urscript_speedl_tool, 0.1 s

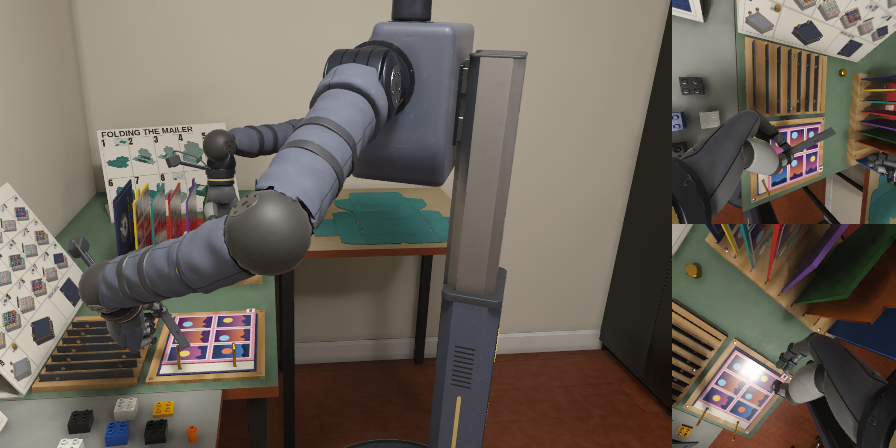R -256 485 1142, 9 67 -74, -8 74 66, 17, tips 15 31 125, 23 63 125, 6 63 125, -10 40 66, -21 39 59. L -306 506 885, 42 33 85, 60 -80 1, 0, tips 15 -39 124, 16 -53 125, 6 -45 63, -10 -42 56, -22 -41 51. Base. Camera 631, 1 35 94, 100 -2 0

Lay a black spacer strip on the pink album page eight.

speedl(in_tool([0.000, 0.000, 0.000, 0.00, 0.00, 0.00]), a=5) # right
rq_move(209) # right
set_thumb([0.000, 0.000, 0.000]) # right
set_index([0.000, 0.000, 0.000]) # right
set_middle([0.000, 0.000, 0.000]) # right
set_ring([0.000, 0.000, 0.000]) # right
set_little([0.000, 0.000, 0.000]) # right
speedl(in_tool([-0.127, 0.028, 0.041, -0.12, 0.97, -1.22]), a=5) # left
rq_move(255) # left
set_thumb([0.000, 0.000, 0.000]) # left
set_index([0.000, 0.000, 0.000]) # left
set_middle([0.000, 0.000, 0.000]) # left
set_ring([0.000, 0.000, 0.000]) # left
set_little([0.000, 0.000, 0.000]) # left
set_base([0.000, 0.000, 0.00])
